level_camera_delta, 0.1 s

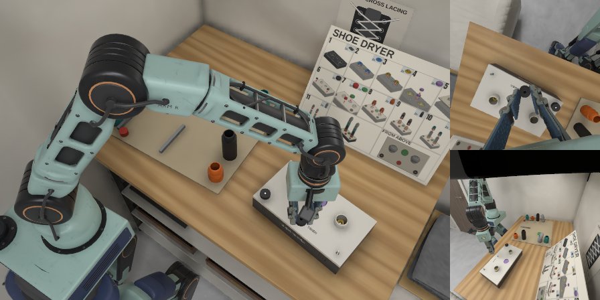R 147 814 406, -1 100 0, -100 -1 2, 26. Base. Camera 1746, -3 81 59, 100 4 0

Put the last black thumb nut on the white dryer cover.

R542502471500490499490 B500500500
